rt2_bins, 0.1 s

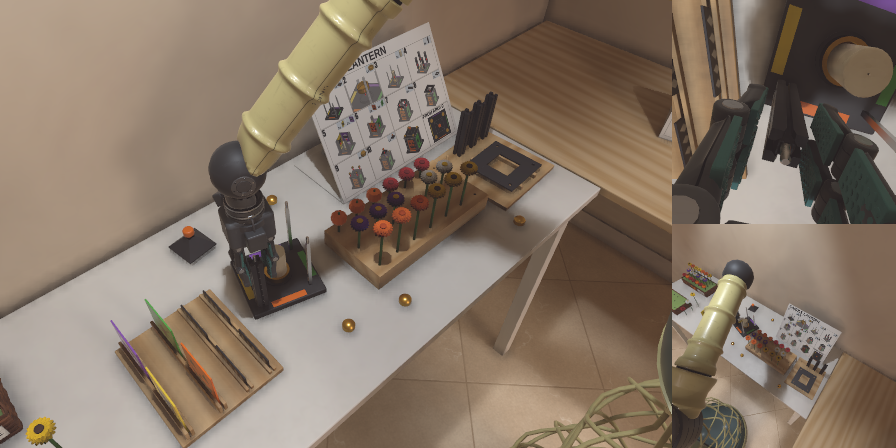R 767 161 131, 0 0 -100, -42 -91 0, 36. Base. Camera 273 531 878, 44 -53 -73, -77 -63 0

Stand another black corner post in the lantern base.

0 128 128 138 128 128 128 172 128 128 128
